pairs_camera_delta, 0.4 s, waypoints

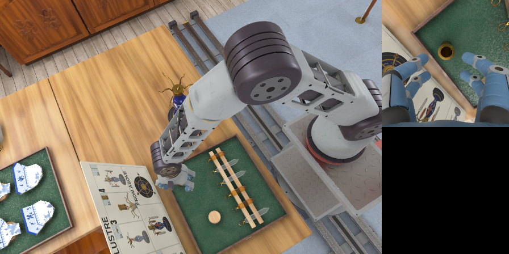R -47 191 976, 8 44 89, 99 5 -11, 56, tips 18 -36 146, 18 36 146, -18 36 146, -18 -36 146. Base. Camera 1037, -8 -44 -89

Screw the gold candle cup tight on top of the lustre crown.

position x=+4 y=+14 z=+30 rotation rx=+0.0 ry=+0.1 rz=+0.0 grip=-13 thumb thumb_x=+0 thumb_y=+5 thumb_z=+0 index index_x=+0 index_y=-7 index_z=+0 middle middle_x=+0 middle_y=-7 middle_z=+0 ring ring_x=+0 ring_y=+7 ring_z=+0 | base forward=+0 left=+0 turn_left=+0.0
